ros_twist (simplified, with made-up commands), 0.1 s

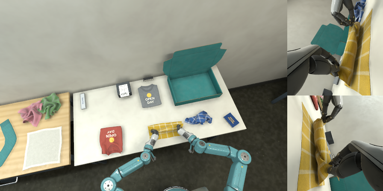R 678 -104 60, 69 -3 -72, 50 73 45, 0, tips 15 36 125, 21 50 125, 4 49 126. L 675 105 59, 69 -2 -73, -51 70 -50, 0, tips 16 -55 122, 21 -66 125, 4 -46 123. Base. Camera 399 162 1344, 43 -3 -90, -18 -98 -5

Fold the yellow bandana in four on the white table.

right_twist: {linear: {x: -0.052, y: 0.000, z: -0.057}, angular: {x: -0.01, y: -0.50, z: 0.00}}
right_gripper: {position: 0.000}
right_thumb: {thumb_x: 0.000, thumb_y: 0.000, thumb_z: 0.000}
right_index: {index_x: 0.000, index_y: 0.000, index_z: 0.000}
right_middle: {middle_x: 0.000, middle_y: 0.000, middle_z: 0.000}
left_twist: {linear: {x: -0.054, y: 0.004, z: -0.062}, angular: {x: -0.05, y: -0.54, z: 0.00}}
left_gripper: {position: 0.000}
left_thumb: {thumb_x: 0.000, thumb_y: 0.000, thumb_z: 0.000}
left_index: {index_x: 0.000, index_y: 0.000, index_z: 0.000}
left_middle: {middle_x: 0.000, middle_y: 0.000, middle_z: 0.000}
cmd_vel: {linear: {x: 0.000, y: 0.000}, angular: {z: 0.00}}
